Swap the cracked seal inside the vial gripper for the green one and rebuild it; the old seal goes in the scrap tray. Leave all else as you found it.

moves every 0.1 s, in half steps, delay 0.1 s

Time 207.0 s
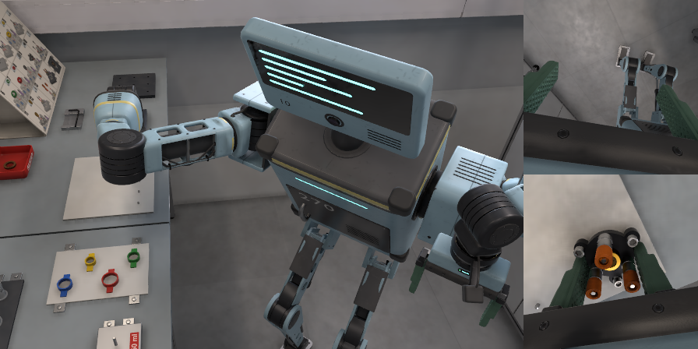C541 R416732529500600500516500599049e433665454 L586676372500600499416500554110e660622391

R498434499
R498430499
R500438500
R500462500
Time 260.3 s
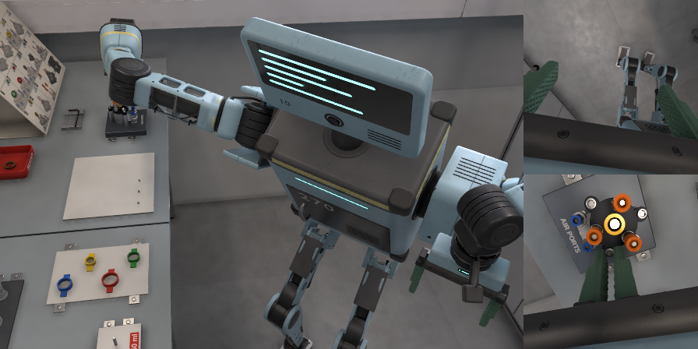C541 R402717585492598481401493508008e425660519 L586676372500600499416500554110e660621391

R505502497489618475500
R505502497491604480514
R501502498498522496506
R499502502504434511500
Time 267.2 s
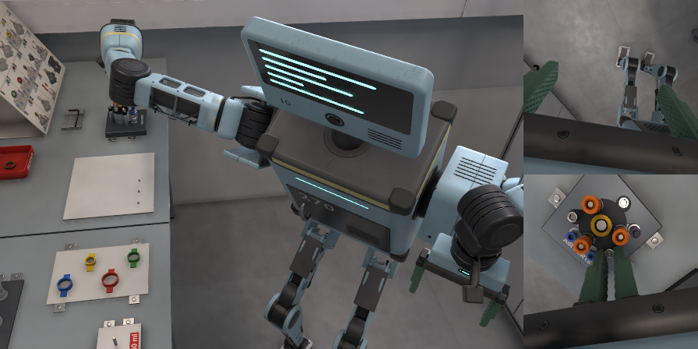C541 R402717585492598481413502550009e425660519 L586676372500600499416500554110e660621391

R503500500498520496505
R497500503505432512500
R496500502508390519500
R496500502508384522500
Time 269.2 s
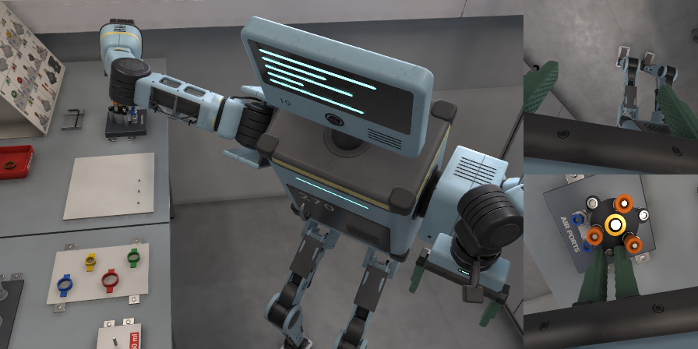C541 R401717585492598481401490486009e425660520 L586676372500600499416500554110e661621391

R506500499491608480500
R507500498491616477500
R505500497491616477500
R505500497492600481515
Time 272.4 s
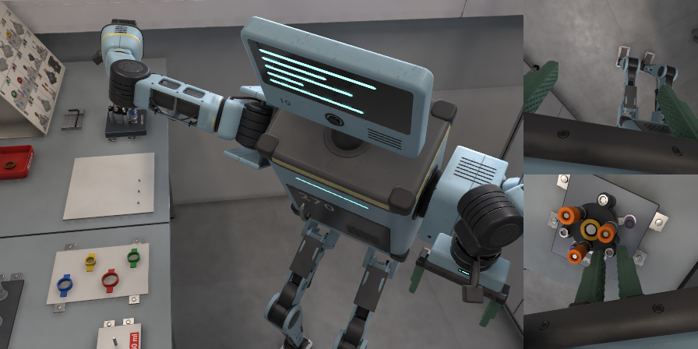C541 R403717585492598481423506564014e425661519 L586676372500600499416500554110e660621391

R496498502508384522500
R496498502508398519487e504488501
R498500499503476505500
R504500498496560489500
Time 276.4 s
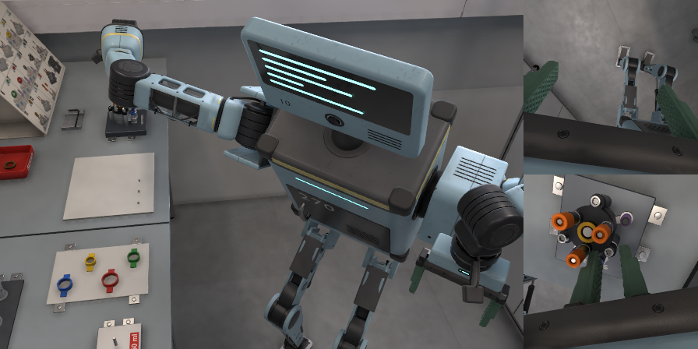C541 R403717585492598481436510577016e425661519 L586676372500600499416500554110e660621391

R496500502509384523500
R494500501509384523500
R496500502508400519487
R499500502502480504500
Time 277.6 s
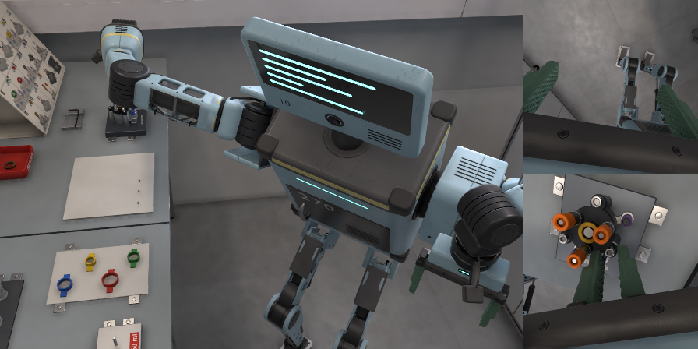C541 R403717585492598481436509577016e425661519 L586676372500600499416500554110e660621391

R496500502509384520500
R496500502509384523500
R494498501508400519486
R499500502502480504500
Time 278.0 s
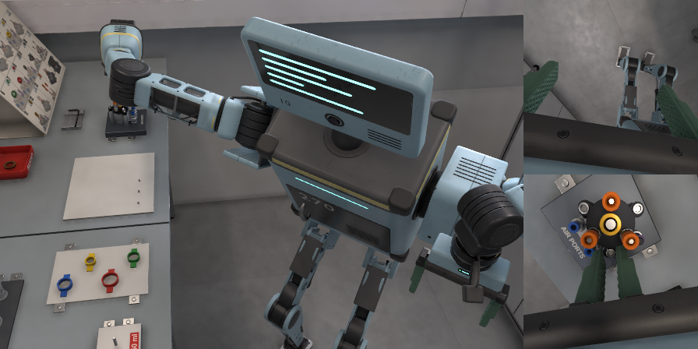C541 R402718585492598481400493504014e425660520 L586676372500600499416500554110e660621391

R504500501495566488500
R506500499491608480500
R507500498491616477500
R505500497491616477500
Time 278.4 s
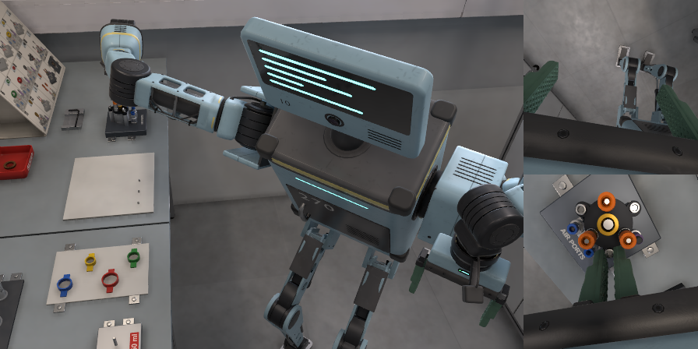C541 R402717585492598480404498530009e425661520 L586676372500600499416500554110e660621391

R505500497492600478515
R501500498499520494505
R497500503505434512500
R496500502506390521500
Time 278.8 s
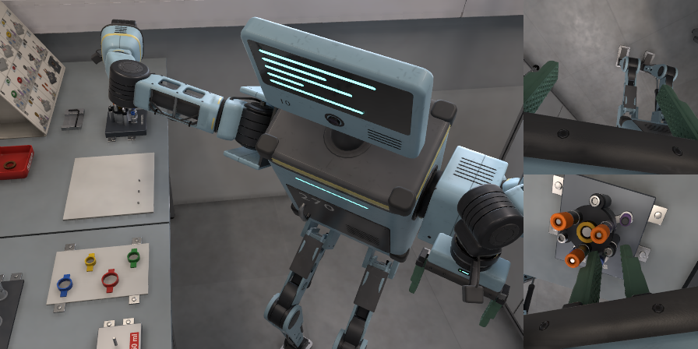C541 R403717585492598481436510577023e425661519 L586676372500600499416500554110e660621391

R496500502508382522500
R494500501509384523500
R496500499509400520486
R500500500502480504500
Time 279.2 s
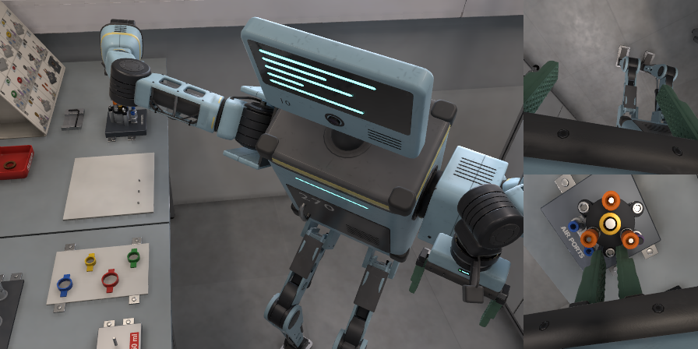C541 R402717585492598480400493503014e425660520 L586676372500600499416500554110e660621391

R506500499493568486500
R506500499491610480500
R507502498491618477500
R505500497491618477500
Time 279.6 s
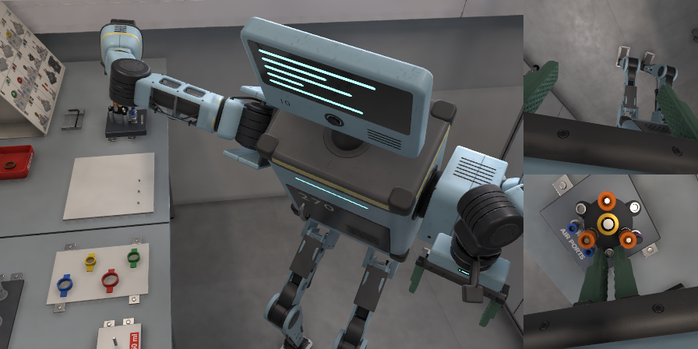C541 R402717585492598481404498529009e425661520 L586676372500600499416500554110e660621391

R504500495492600478514
R501500498498518493505
R499500502504432511500
R499500502506390521500
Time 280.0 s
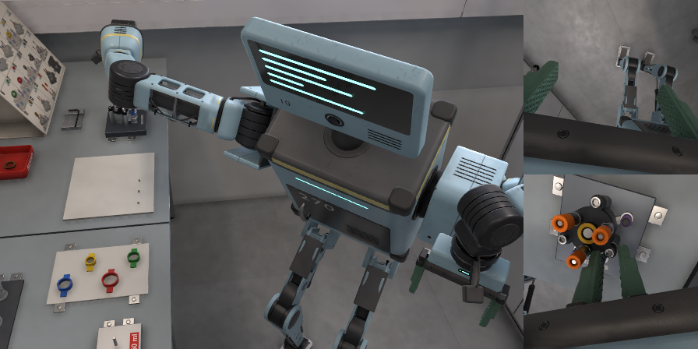C541 R403717585492598481436509577022e425661519 L586676372500600499416500554110e660621391

R496500502509384523500
R494500501509384523500
R494500501508400519486
R499500502502480504500
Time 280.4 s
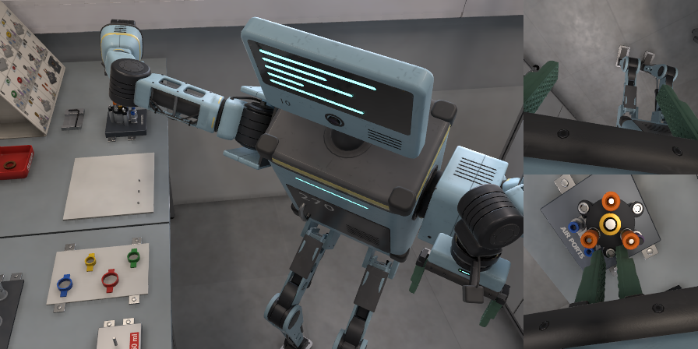C541 R402717585492598481400493503014e425660519 L586676372500600499416500554110e660621391

R504502501495566488500
R506502499491608480500
R506502499491616477500
R505500497492616475500
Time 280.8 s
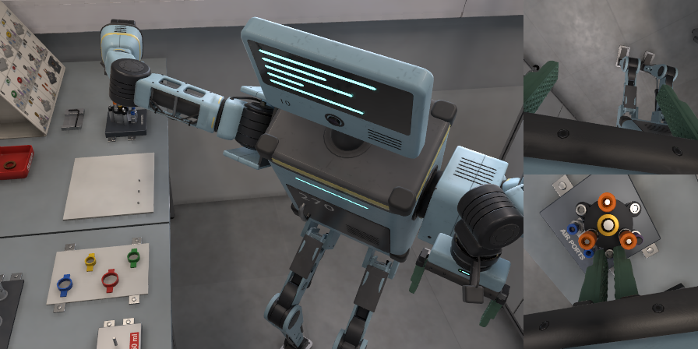C541 R402717585492598480404498529009e425661520 L586676372500600499416500554110e660621391

R505500497492602478514
R503500500497524495505
R499500502504440511500
R496500502508402519500
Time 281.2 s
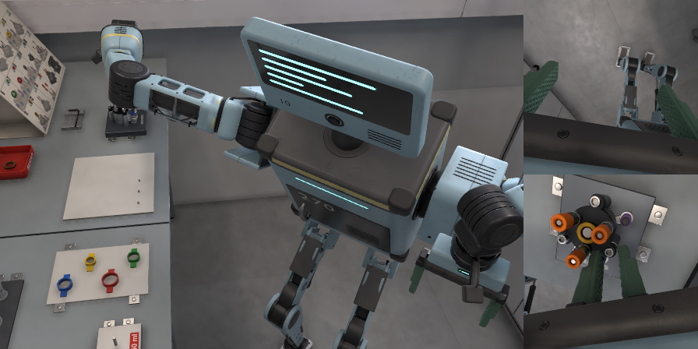C541 R403718585492598481438510577014e425661519 L586676372500600499416500554110e660621391

R496500502508396519500
R496500502508394519500
R496500502508402519500
R497500500505438512500
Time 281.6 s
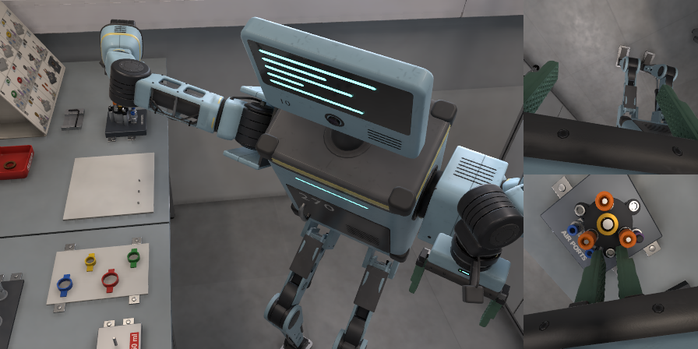C541 R402718585492598480401495513014e425661520 L586676372500600499416500554110e660621391

hold
hold
hold
R503500500496544492486
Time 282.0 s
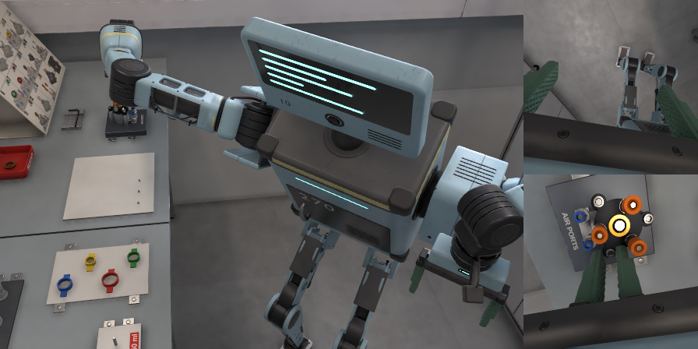C541 R402718585492598481402490485014e425660520 L586676372500600499416500554110e660621391

R503500500493586484500
R506500499492602481500
R504500498492604478500
R504500498492606478500
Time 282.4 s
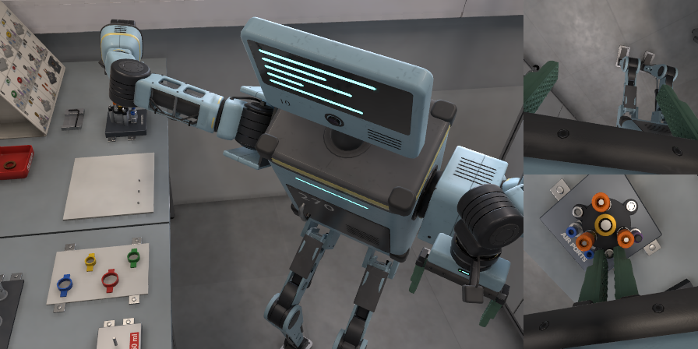C541 R402718585492598481407499536009e425661519 L586676372500600499416500554110e660621391

R503500497492590481514
R501500498498512496505
R499502502504430514500
R499502502508390522500
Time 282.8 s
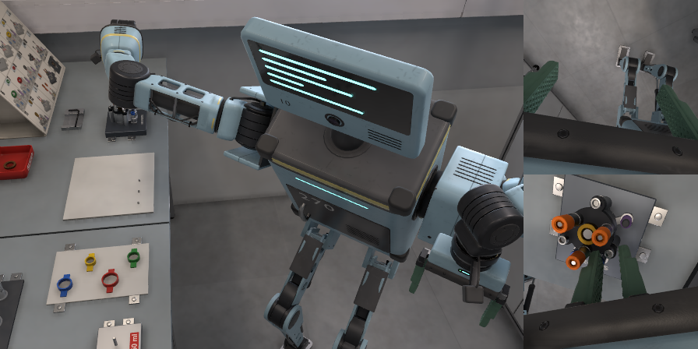C541 R402717585492598481436510576021e425661519 L586676372500600499416500554110e660621391

R496498502509384523500e503488505
R494498501508384522500
R496500499508400519486
R500500500503480503500
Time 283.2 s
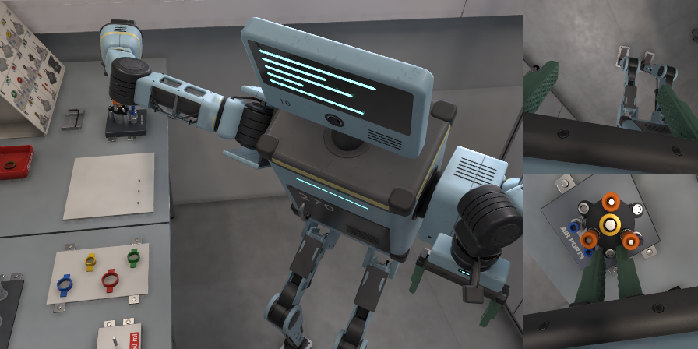C541 R402717585492598480400493503014e425660520 L586676372500600499416500554110e660621391

R504502501496568486500
R506502499491608480500
R506502499491616477500
R505502497491618477500
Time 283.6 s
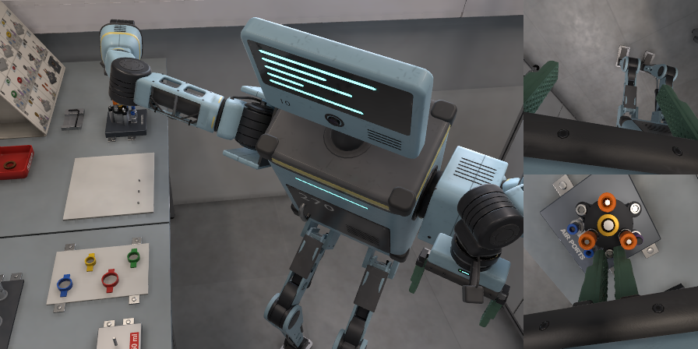C541 R402718585492598481404498528009e425660520 L586676372500600499416500554110e660621391

R504500498492602481514
R501500498498520496505
R499500502504432511500
R496500502508390519500
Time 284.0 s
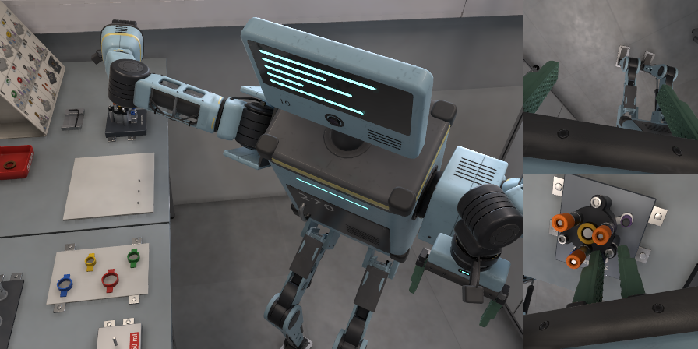C541 R403718584491598481436509576014e425660519 L586676372500600499416500554110e660621391

R496500502511384522500
R496500502509384523500
R496500499508400519486
R500500500502480504500
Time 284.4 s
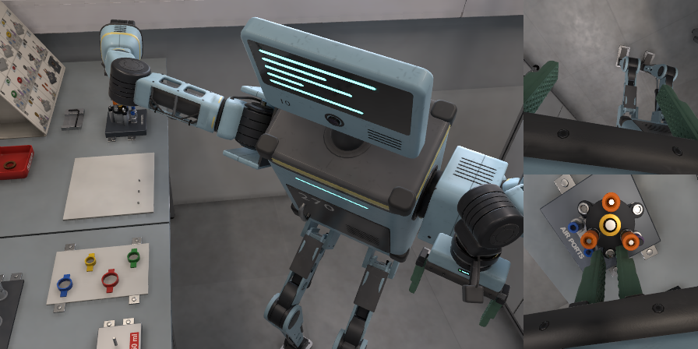C541 R402718585492598481400492503014e425660520 L586676372500600499416500554110e660621391

R503500500495566488500
R506502499492608478500
R506502499491616477500
R505500497491616477500
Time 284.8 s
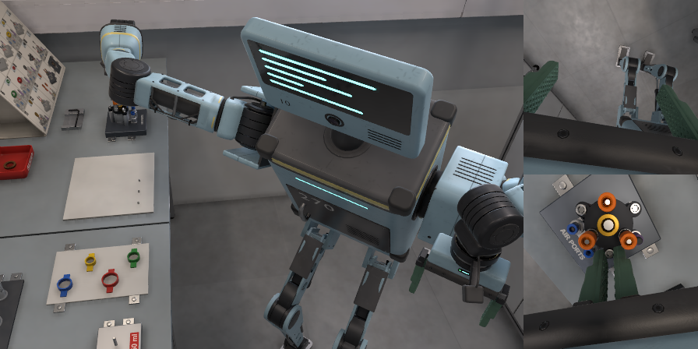C541 R402718585492598481404498529009e425660519 L586676372500600499416500554110e660621391

R504500498491602480515
R501500498498520496505
R499500502505432512500
R497500500509390520500
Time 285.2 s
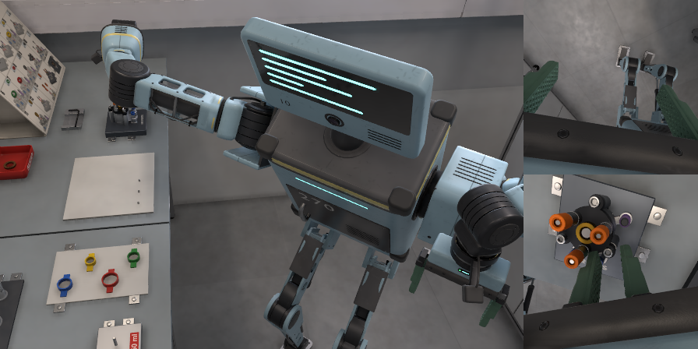C541 R403718585492598481436509576016e425661519 L586676372500600499416500554110e660621391

R496500502509382520500
R496500502509384520500
R496498502508400519486
R498498499501480506500
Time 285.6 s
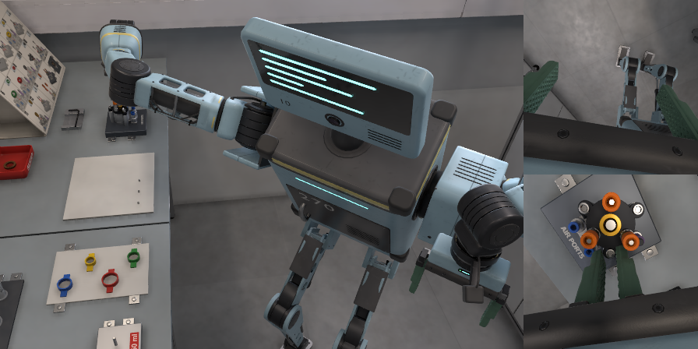C541 R402718585493598481400493503014e425660520 L586676372500600499416500554110e660621391

R503500500495568488500
R506500499491608480500
R506500499491616477500
R505500497491616477500
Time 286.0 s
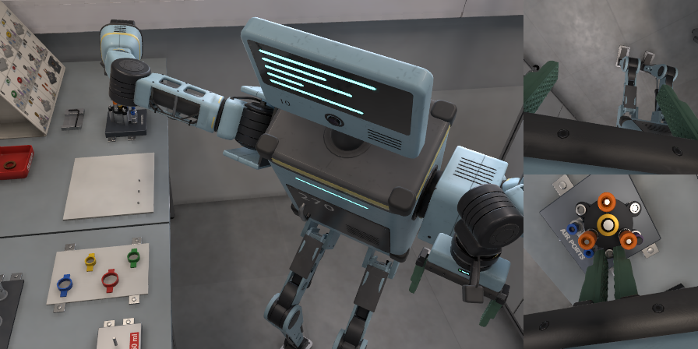C541 R402718585492598481404498529008e425660520 L586676372500600499416500554110e660621391

R505500497492600478514
R501500498499520494505
R497500503505432512500
R496500502506392521500
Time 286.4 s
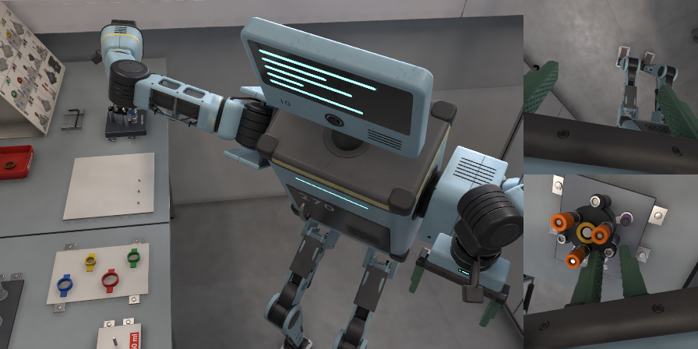C541 R403718585492598481436509576014e425661519 L586676372500600499416500554110e660621391

R496500502508384522500
R494500501509384523500
R496500499508400519487
R500500500502480504500
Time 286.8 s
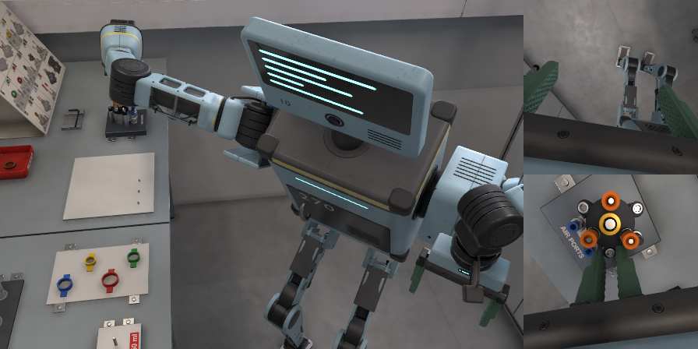C541 R402718585492598481400493503014e425660520 L586676372500600499416500554110e660621391

R503500500495568488500
R506500499492608478500
R504500498491616477500
R505500497491616477500
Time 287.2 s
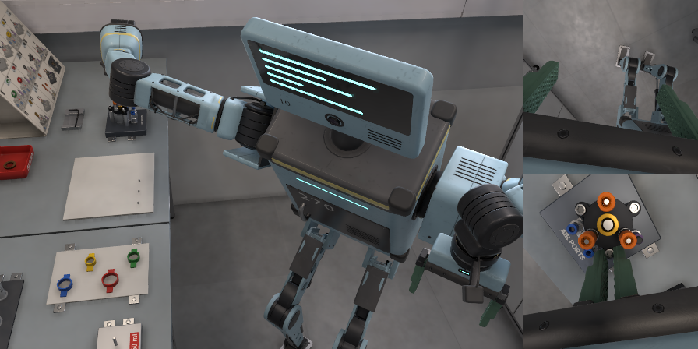C541 R402718585492598481404498529009e425660520 L586676372500600499416500554110e660621391

R505500497492600481515
R501500498498520496505
R496500502505432512500
R496500502508390519500
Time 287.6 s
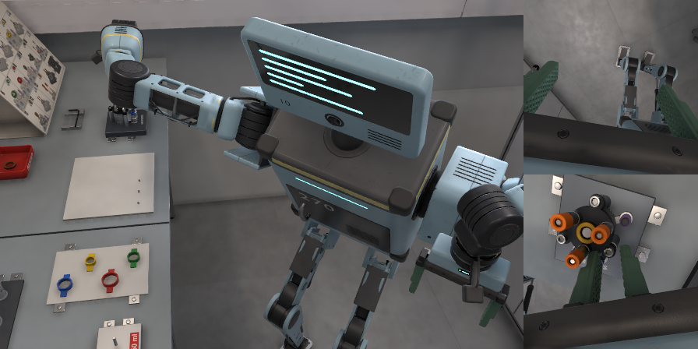C541 R403718585492598481436509576019e425661519 L586676372500600499416500554110e660621391

R496500502508384522500
R496500502508384522500
R497500500508398519487
R500500500502480504500
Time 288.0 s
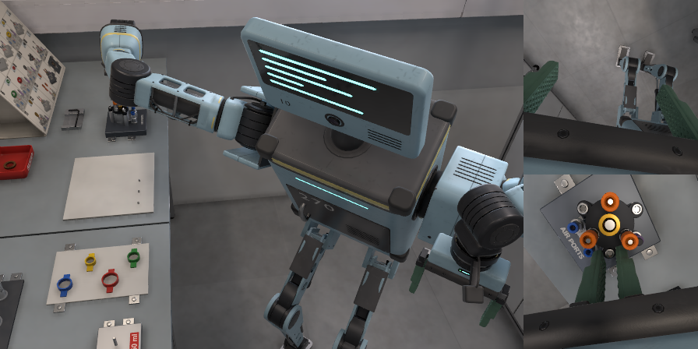C541 R402718585492598480400493503014e425660520 L586676372500600499416500554110e660621391

R504500498495568488500
R506502499494608479500
R505502497491616477500
R505500497491618477500
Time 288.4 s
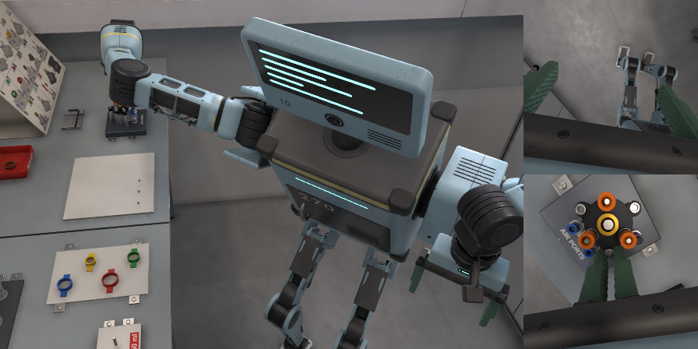C541 R402718585492598481404498529009e425661519 L586676372500600499416500554110e660621391

R504500495491600480514
R501500498497518495505
R499500502504432511500
R499500502509392520500
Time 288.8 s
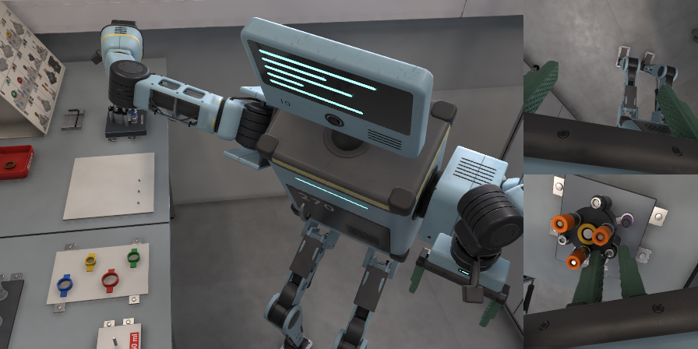C541 R402718585492598481436510576021e425661519 L586676372500600499416500554110e660621391

R496500502509384523500
R494500501508384522500
R496500502508398519486
R499500502502476504500
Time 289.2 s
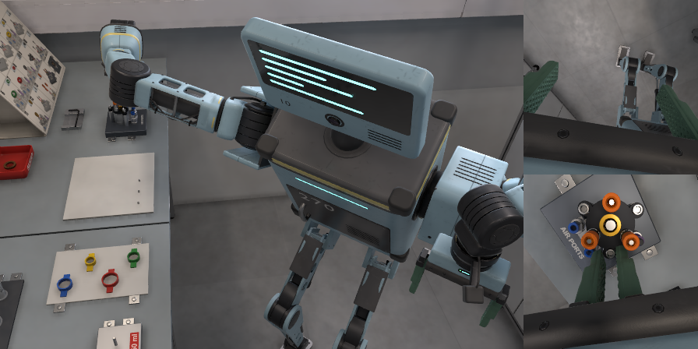C541 R402718585492598480400493503014e425661520 L586676372500600499416500554110e660621391

R503500500496560489500
R506500499494598485500
R506502499493606486500
R504502498495606493500
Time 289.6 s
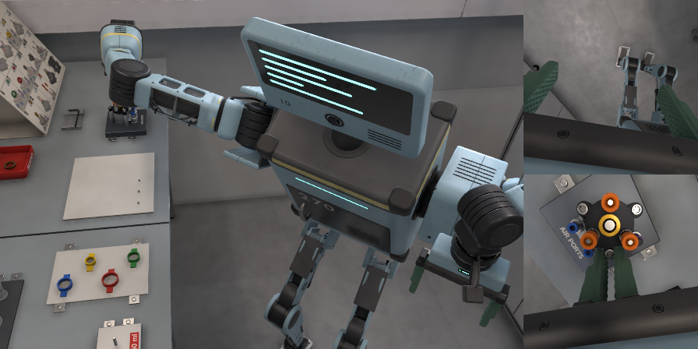C541 R402718585491598481403496524009e425661519 L586676372500600499416500554110e660621391

R504502498498598496500
R504502498498562499500
R503502500498522499500
hold
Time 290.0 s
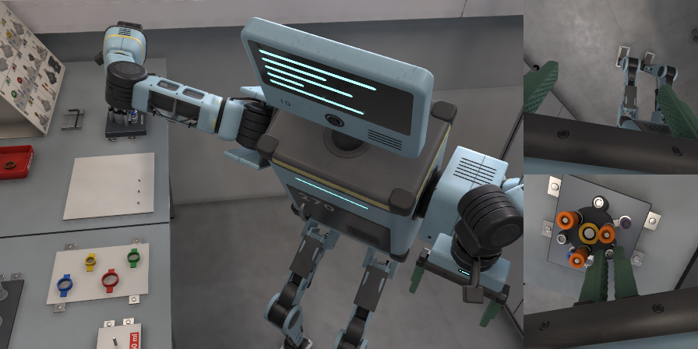C541 R402718584483598488438499579009e424659514 L586676372500600499416500554110e660621391

hold
R500500500501454498515
R499500502501410498505
R497500503498394499500
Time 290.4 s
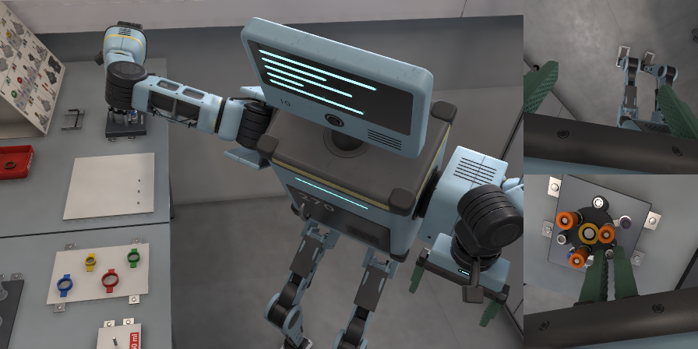C541 R402718585485598486430499572009e424660515 L586676372500600499416500554110e660621391

R496500502498392499500
R496500499500392500500
R496500499500408500486
R500500500500488500500
